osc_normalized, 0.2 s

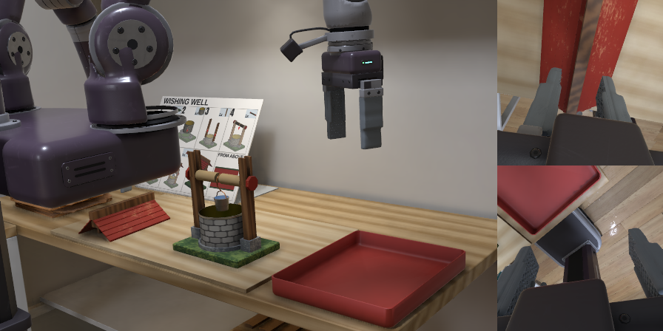R 312 -371 295, 0 -1 -100, -49 -87 1, 94. L 393 334 113, 1 0 -100, 5 -100 0, 38. Base. Camera -464 -858 460, 72 65 -22, 66 -75 -7

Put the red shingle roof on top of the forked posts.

[0.000, 0.000, 0.000, 0.000, 0.000, 0.000, -1.00, 0.010, -0.005, -0.098, 0.000, 0.000, 0.000, 0.19, 0.000, 0.000, 0.000]
